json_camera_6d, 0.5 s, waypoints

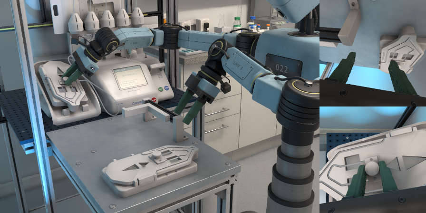R -340 -100 1325, -73 66 16, -45 -65 62, 26. L 67 24 1048, -55 82 16, 29 36 -89, 64. Camera 511, -3 -93 -36
{"right": {"position": [-0.340, -0.100, 1.325], "rotation": [-0.517, -0.379, -0.767, -0.446, -0.645, 0.620], "gripper": 0.026}, "left": {"position": [0.067, 0.024, 1.048], "rotation": [0.784, 0.439, 0.438, 0.292, 0.362, -0.885], "gripper": 0.064}}

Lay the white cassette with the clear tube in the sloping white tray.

{"right": {"position": [-0.335, -0.090, 1.333], "rotation": [-0.549, -0.284, -0.787, -0.485, -0.659, 0.576], "gripper": 0.000}, "left": {"position": [0.103, 0.059, 1.029], "rotation": [0.777, 0.331, 0.535, 0.441, 0.321, -0.838], "gripper": 0.064}}
